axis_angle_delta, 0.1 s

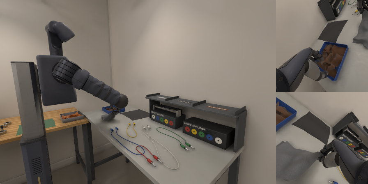R 446 57 82, 0 0 -100, 99 -15 0, 0, tips 16 45 122, 21 56 125, 4 55 125, -12 52 122, -28 54 109. L 506 422 144, 1 0 -100, -83 56 -1, 40, tips 15 -19 125, 21 -74 126, 4 -75 125, -12 -75 122, -28 -77 109. Base. Camera -33 -955 432, 58 80 -15, 81 -59 -2

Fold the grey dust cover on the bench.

right position: 0.2 0.4 2.6; rotation: -0.04 -0.36 0.93 4.3; thumb: 0.1 0.8 -0.3; index: -0.1 -0.8 -0.3; middle: 0.0 -0.2 -0.1; ring: 0.0 0.0 0.0; little: 0.0 0.0 0.0
left position: 0.0 -0.4 0.0; rotation: -0.32 -0.33 -0.89 3.9; thumb: 0.0 0.0 0.0; index: 0.0 0.1 0.0; middle: 0.0 0.0 0.0; ring: 0.0 0.0 0.0; little: 0.0 0.0 0.0
base: 0.0 0.0 0.0
